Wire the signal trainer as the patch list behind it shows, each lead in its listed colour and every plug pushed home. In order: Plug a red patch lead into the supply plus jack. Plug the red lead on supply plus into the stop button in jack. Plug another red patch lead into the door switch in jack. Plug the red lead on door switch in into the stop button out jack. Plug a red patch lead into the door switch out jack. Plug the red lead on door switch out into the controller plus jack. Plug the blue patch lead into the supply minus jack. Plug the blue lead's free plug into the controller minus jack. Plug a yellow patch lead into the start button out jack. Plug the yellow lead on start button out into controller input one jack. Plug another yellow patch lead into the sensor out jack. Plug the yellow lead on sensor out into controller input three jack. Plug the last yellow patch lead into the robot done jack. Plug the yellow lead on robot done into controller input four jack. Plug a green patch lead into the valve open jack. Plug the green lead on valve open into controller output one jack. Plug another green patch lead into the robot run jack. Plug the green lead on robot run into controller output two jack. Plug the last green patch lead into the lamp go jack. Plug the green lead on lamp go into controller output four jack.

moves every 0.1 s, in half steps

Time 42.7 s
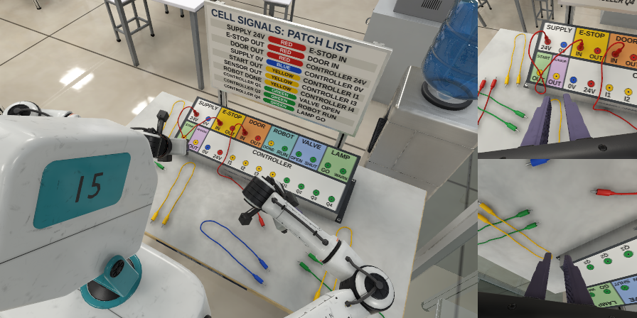C552 R549718361553584513478499597023e566671299 L452709421516578560599490487024e366647388

R467514523502556504500e456452573 L378498480462502508500
R467518523502554504500e452466566 L378498480462502508500
R469518522500554504500 L377496481462500508500
R468518520500554504500 L375496482462500510500
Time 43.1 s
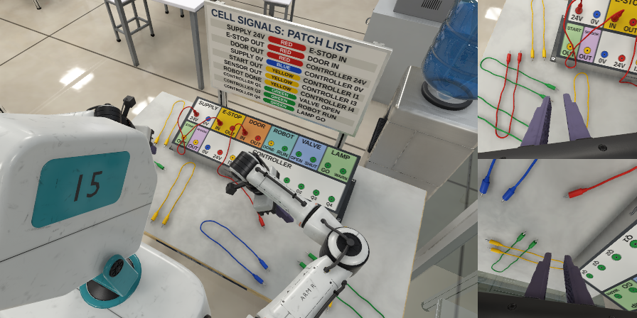C552 R542722366552585490520499598023e555664314 L425708417512592536599492488024e343651377

R468520520502554504500 L380498483468502507500
R469516522501554502500 L386500482474502506500
R468518520501554502500 L406502486484500504500
R469518522501554502500 L430502490492500502500
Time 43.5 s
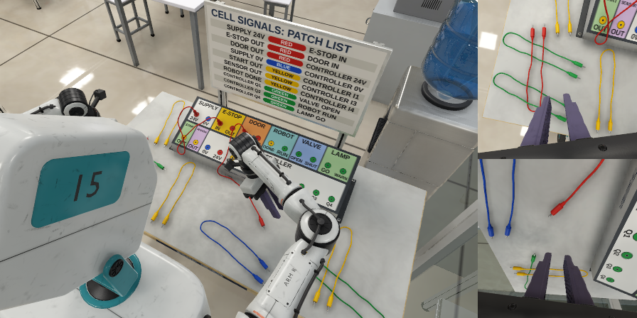C552 R535726369542586469559500581023e542664325 L402708414510598518599493488024e331658365

R470522521501554502500e427420538 L459500494e487512482
R470522521501554502500e427422532 L486498498499498503500e499506494
R469526527505562502500 Le504500503
R461542530504556503500
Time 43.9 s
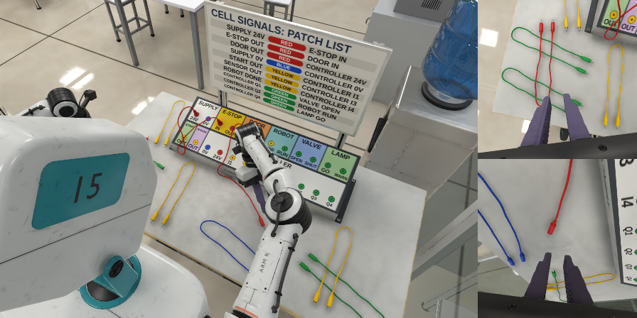C552 R528731374525586455587501549023e527657333 L396707413509598517599493488024e329660363

R469554518501538502500
R480554505501518502500
R491538500
hold
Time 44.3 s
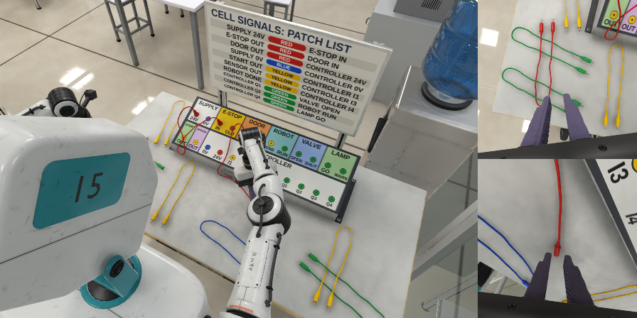C552 R523742375515586452595502532023e519667336 L396707413508598517599494488024e329659363

R500502500502500499500
hold
hold
R501514493e496480502 Le500502500
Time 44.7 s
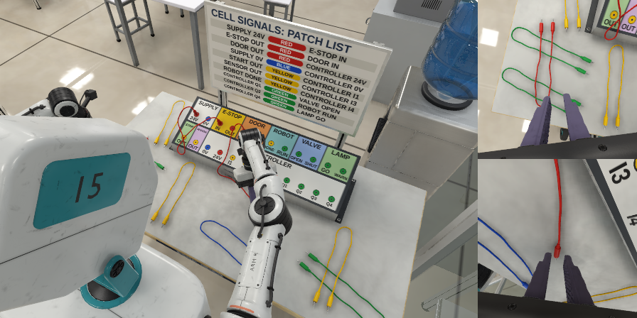C552 R523742375515587452595501532023e520667335 L396707413508598517599494488024e329659363

R501528484498498501500e495470503 Le499502498
R502532486e498488501
R501528493500500500500e500504500 L500500500
R501518497
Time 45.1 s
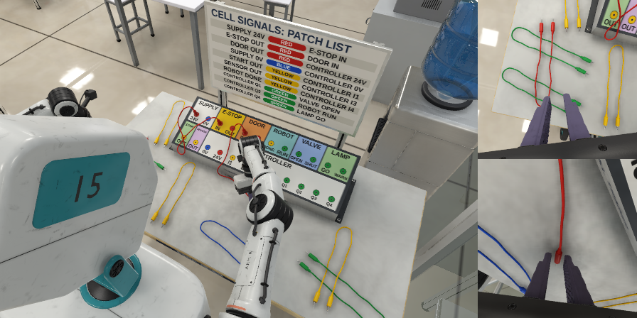C552 R523748373515586452594502533023e519664336 L396707413508598517599494488024e329660363

hold
hold
R500500500500500500477
hold
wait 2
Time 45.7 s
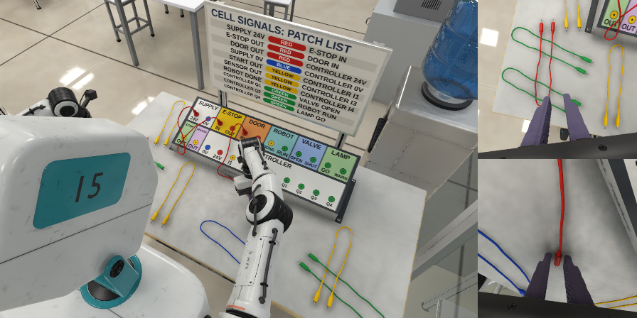C552 R523749373515586452595502533023e519665336 L396707413508598517599494488024e329660363

hold
hold
R500498500
R497476504
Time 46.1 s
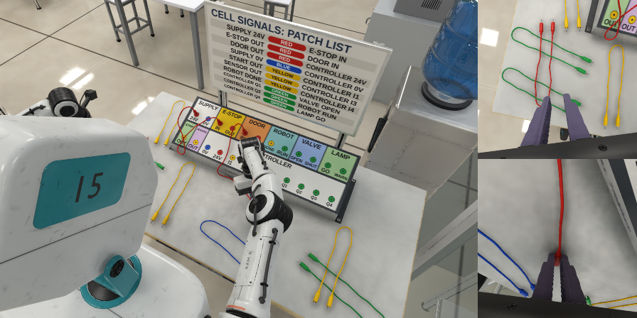C552 R523748373515586451594502533011e519665336 L396707413508598517599494488024e329660363

R494448510
R486426529509496505500
R477414547521492510500
R475422557531488514500e523420480
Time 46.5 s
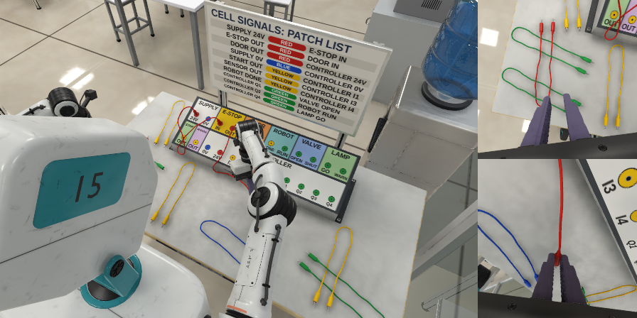C552 R519732381513592462593502537011e520655335 L396708413508598517599494488024e329660363

R476436559540484518500e543418470
R475446562546484522500e557428461
R474452564547486523500e557444456
R473458567549488523500
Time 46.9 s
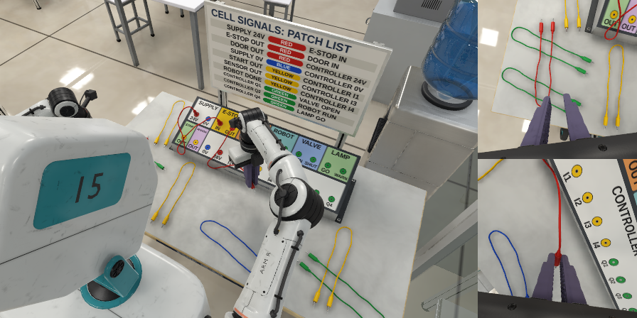C552 R513721395501600496587501548011e530640327 L396708413508598517599494488024e329660363

R474460569551490522500
R474462569551492522500
R474462569551494522500e544484463
R474466569552496519500e526472467
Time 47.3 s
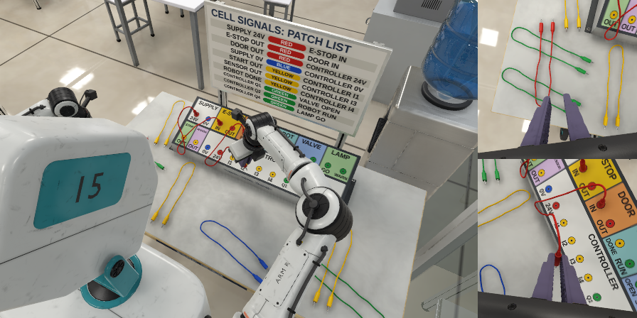C552 R507713411485593534585495553011e541635319 L396707413508598517599494488024e329660363

R472470565551498517500e510464471
R472470565551500517500e490458480
R475468566553502516500e471456492
R476470568554506514500e448458508
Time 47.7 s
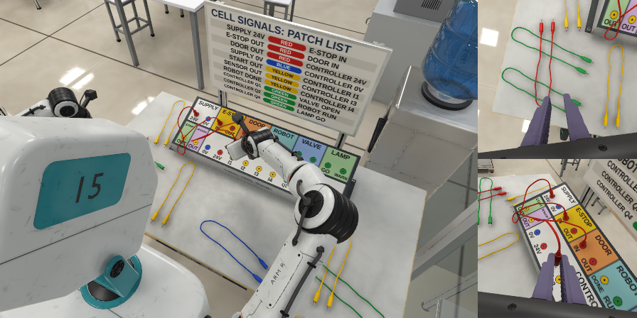C552 R501705426475570567586485548011e539626315 L396707413508598517599494488024e329660363

R476474568553508512500
R477478558545506509500e447494528
R487484546534508506500e479518526
R493490539528508502500e492528524
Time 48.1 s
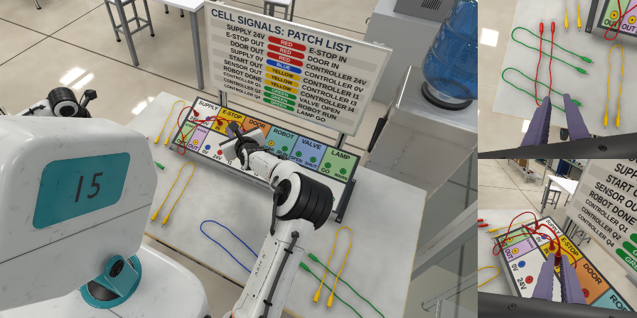C552 R496701438475545586590478538011e529624320 L396707413508598517599494488024e329660363

R490492538526506503500e492532524
R485496550529508504500e492552533
R484504566530508503500e496580542
R493534563522506500500e508604538
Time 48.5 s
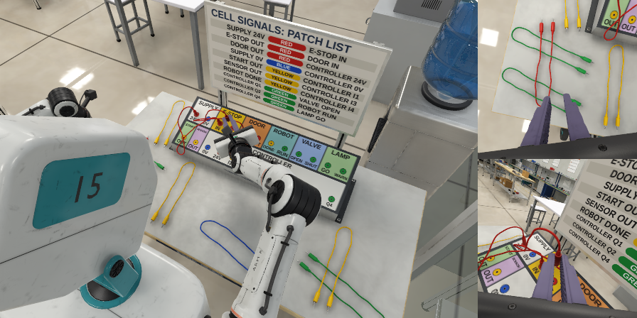C552 R493701450479526594592472528011e528636327 L396707413508598517599494488024e329660363

R507566546512504501500e522620527
R513574531e524612513
R512562523e514592506
R507540514e507558501
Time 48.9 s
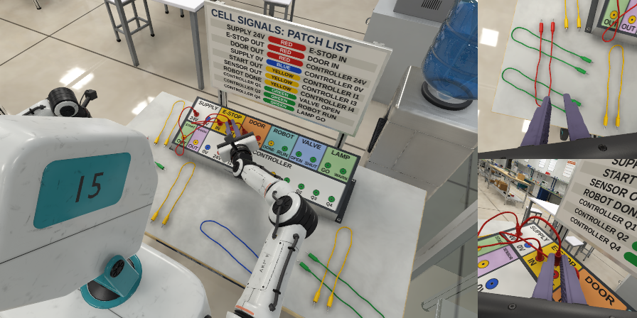C552 R495715457480523595592472526011e531659331 L396707413508598517599494488024e329660363

R503518505e502522499
Re500504500
hold
hold
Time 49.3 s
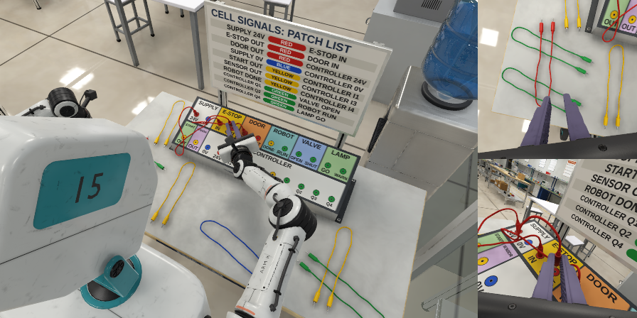C552 R496716457480523595592472526011e531662331 L396708413508598517599494488024e329660363

R500506500
R501510502
R503514505
R504516507
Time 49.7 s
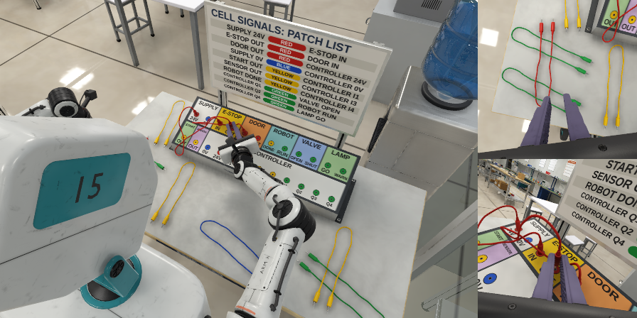C552 R496718458480523595592472526011e531664331 L396707413508598517599494488024e329660363

R505518506
R506524508
R510538515
R513546518
